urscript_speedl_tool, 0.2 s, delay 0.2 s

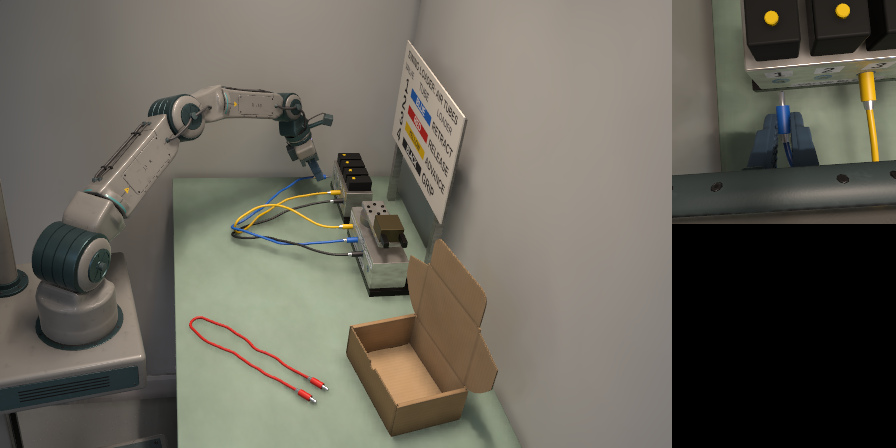R 56 994 1699, 46 88 9, 19 0 -98, 11. Base. Camera 1913, 6 56 83, 99 -10 0

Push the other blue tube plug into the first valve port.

speedl(in_tool([0.031, 0.000, 0.017, 0.00, 0.00, 0.00]), a=5)
rq_move(255)
set_base([0.000, 0.000, 0.00])
